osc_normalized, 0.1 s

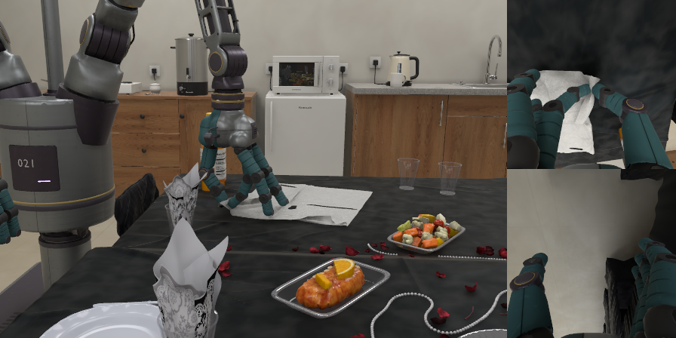R 742 125 48, 0 0 -100, 0 100 0, 202, tips 0 -119 232, 37 116 235, 0 116 235, -37 116 235. L 331 615 4, -1 -1 -100, -29 -96 1, 0, tips 0 15 232, 37 -124 232, 0 -12 236, -37 -138 227. Camera 1581 775 364, -97 -7 -22, -8 100 0

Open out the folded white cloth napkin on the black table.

[0.000, -0.001, 0.000, 0.000, 0.000, 0.000, -1.00, 0.000, 0.000, 0.000, 0.000, 0.000, 0.000, 0.000, 0.000, 0.000, 0.000, 0.000, 0.000, -0.002, -0.004, -0.003, 0.000, 0.000, 0.000, 1.00, 0.000, 0.000, 0.000, 0.000, 0.000, 0.000, 0.000, 0.000, 0.000, 0.000, 0.000, 0.000]
